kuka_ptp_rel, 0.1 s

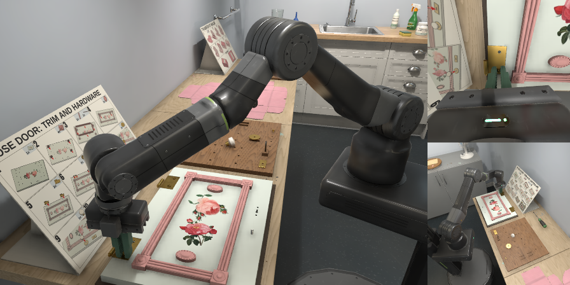R joints -64 69 42 0 69 127, 426 604 20, 0 0 -100, -89 -46 0, 8. Torso joints 501. Base. Camera -24 922 545, 51 -73 -46, -82 -57 0

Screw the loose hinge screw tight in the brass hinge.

PTP_REL {A1 0.02, A2 0.02, A3 -0.05, A4 0.06, A5 0.04, A6 10.70}
GRIP(0.0)
